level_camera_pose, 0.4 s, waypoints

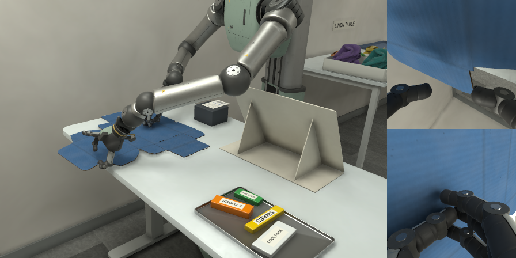R -195 586 1471, -50 75 -44, -56 -67 -50, 0, tips 0 -2 142, 23 -3 143, 0 9 148, -23 -3 143. L -335 587 1134, -63 76 19, 43 54 -73, 40, tips 0 30 129, 23 -99 132, 0 -28 130, -23 -101 131. Base. Camera 1361, 1 38 92, 100 -2 0
R451646618450575456444433450000t500500500i500500500m500500500r500500500 L416647533437576519543554427040t500500500i500500500m500500500r500500500 B500500500

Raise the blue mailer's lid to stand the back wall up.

R450647616450575456444433450000t500511494i500498500m500485494r500498500 L416650533437576519543554427041i500496496r500498498
